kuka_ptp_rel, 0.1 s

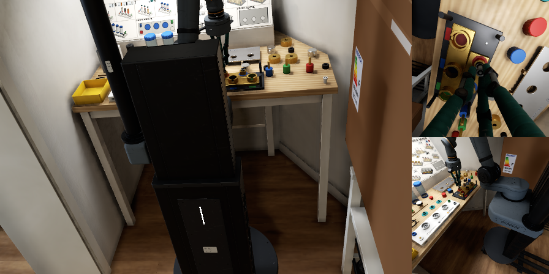R joints -11 23 19 119 -13 49 3, 516 -37 903, 0 0 -100, 46 89 0, 17. Torso joints 712. Base. Camera -928 -236 1632, 78 18 -60, 11 -98 -15

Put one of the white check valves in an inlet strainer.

PTP_REL {A1 0.00, A2 0.06, A3 0.21, A4 0.13, A5 0.11, A6 -0.41, A7 0.06}
GRIP(10.9)
